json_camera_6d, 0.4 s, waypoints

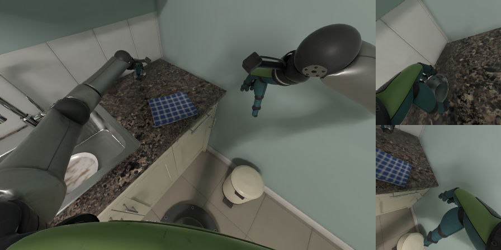R 200 -83 430, 0 60 80, -2 -80 60, 96, tips 15 -12 123, 21 106 124, 4 106 125, -13 107 122, -28 104 102. L -288 -309 814, -2 42 91, 8 91 -42, 67, tips 15 -9 124, 21 -90 125, 3 -92 125, -13 -89 122, -28 -89 109. Camera 533, 0 -60 -80
{"right": {"position": [0.200, -0.083, 0.430], "rotation": [-1.000, 0.014, -0.012, -0.019, -0.801, 0.599], "gripper": 0.096, "thumb": [0.015, -0.012, 0.123], "index": [0.021, 0.106, 0.124], "middle": [0.004, 0.106, 0.125], "ring": [-0.013, 0.107, 0.122], "little": [-0.028, 0.104, 0.102]}, "left": {"position": [-0.288, -0.309, 0.814], "rotation": [0.996, -0.065, 0.055, 0.082, 0.906, -0.416], "gripper": 0.067, "thumb": [0.015, -0.009, 0.124], "index": [0.021, -0.090, 0.125], "middle": [0.003, -0.092, 0.125], "ring": [-0.013, -0.089, 0.122], "little": [-0.028, -0.089, 0.109]}}

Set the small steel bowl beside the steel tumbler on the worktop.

{"right": {"position": [0.200, -0.083, 0.430], "rotation": [-1.000, 0.015, -0.012, -0.019, -0.801, 0.599], "gripper": 0.096, "thumb": [0.015, -0.012, 0.123], "index": [0.021, 0.106, 0.124], "middle": [0.004, 0.106, 0.125], "ring": [-0.013, 0.107, 0.122], "little": [-0.028, 0.104, 0.102]}, "left": {"position": [-0.370, -0.299, 0.828], "rotation": [0.982, -0.150, 0.118, 0.185, 0.894, -0.408], "gripper": 0.052, "thumb": [0.016, -0.031, 0.122], "index": [0.021, -0.078, 0.125], "middle": [0.004, -0.084, 0.124], "ring": [-0.012, -0.087, 0.122], "little": [-0.028, -0.089, 0.110]}}
